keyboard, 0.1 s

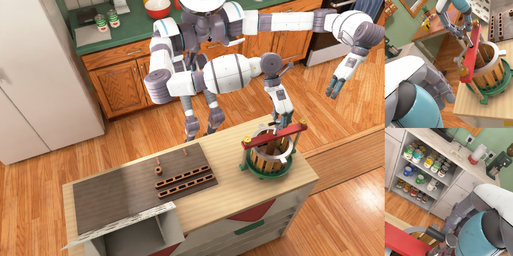R 307 921 764, -2 100 1, 30 1 -95, 16, tips 22 41 153, 34 78 154, 9 77 154. L 577 895 909, 0 100 0, 58 0 81, 45, tips 22 -25 153, 34 -90 155, 9 -91 155. Base. Camera 1252, -4 78 63, 100 6 0

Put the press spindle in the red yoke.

R> f2 x15
